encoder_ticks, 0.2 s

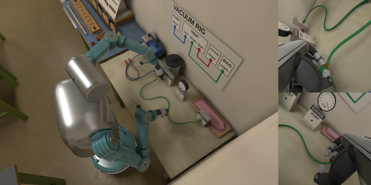R joints 30 20 -37 139 2 -108 42, 431 -127 93, 12 0 -99, 99 2 12, 14, tips 17 26 106, 17 68 108, 6 43 74. L joints 95 43 -107 80 119 -39 -66, 581 194 36, 20 3 -98, -16 99 0, 3, tips 17 -34 106, 18 -59 108, 7 -45 62. Torso joints 272. Base. Camera 198 -499 1179, 14 48 -87, 92 -38 -6
2391,2278,1621,3626,2068,820,2522,14,17,26,106,17,68,108,6,43,74,3128,2539,828,2954,3407,1608,1302,3,17,-34,106,18,-59,108,7,-45,62,272,0,0,2048

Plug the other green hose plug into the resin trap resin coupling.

2391,2278,1621,3625,2068,820,2522,14,17,26,106,18,68,108,6,43,73,3127,2536,832,2946,3410,1605,1297,0,19,-45,101,21,-46,101,7,-45,62,272,0,0,2048
